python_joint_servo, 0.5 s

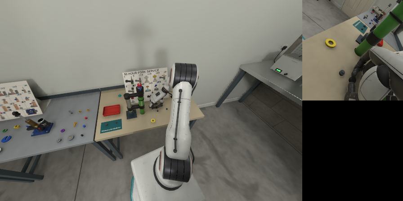R joints 30 41 95 14 78 -159, 549 -153 758, 0 0 -100, 9 100 0, 8, tips 24 45 154, 26 85 156, 9 64 89, -14 61 79, -31 59 72. Torso joints 455. Base. Head -23 48. Camera 15 125 1521, 62 -26 -74, -39 -92 0
arm.servo_j([0.523, 0.710, 1.664, 0.250, 1.368, -2.775])
arm.gripper.move(0.008)
arm.move_thumb(0.024, 0.045, 0.154)
arm.move_index(0.026, 0.085, 0.156)
arm.move_middle(0.009, 0.064, 0.089)
arm.move_ring(-0.014, 0.061, 0.079)
arm.move_little(-0.031, 0.059, 0.072)
torso.move(0.455)
base.move(0.000, 0.000, 0.000)
head.move(-0.398, 0.830)

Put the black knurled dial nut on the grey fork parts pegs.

arm.servo_j([0.523, 0.710, 1.664, 0.250, 1.367, -2.774])
arm.gripper.move(0.021)
arm.move_thumb(0.024, 0.038, 0.154)
arm.move_index(0.024, 0.099, 0.156)
arm.move_middle(0.009, 0.062, 0.102)
arm.move_ring(-0.014, 0.057, 0.088)
arm.move_little(-0.030, 0.056, 0.079)
